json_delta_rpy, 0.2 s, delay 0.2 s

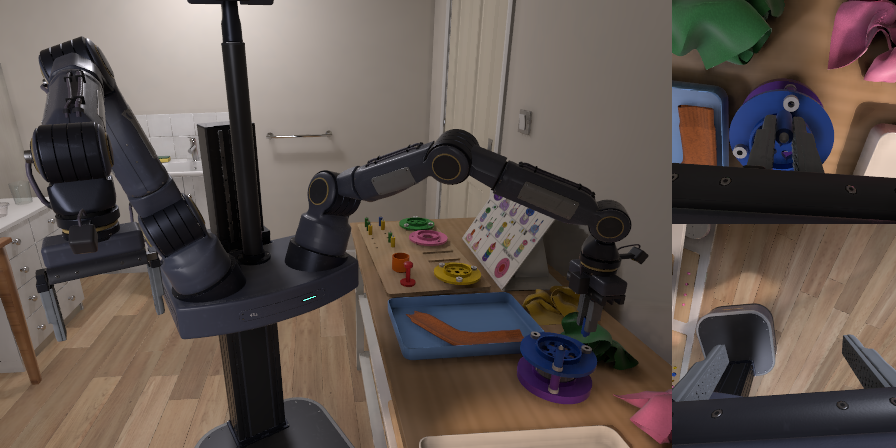R 411 -344 1098, 0 0 -100, 0 -100 0, 110. L 588 495 899, -1 0 -100, 91 -41 -1, 14. Base. Camera 1014 -330 1410, -82 46 -34, 50 87 -3

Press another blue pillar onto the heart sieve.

{"left": {"position": {"x": 0.8, "y": 0.2, "z": -0.3}, "grip": 0.00}}
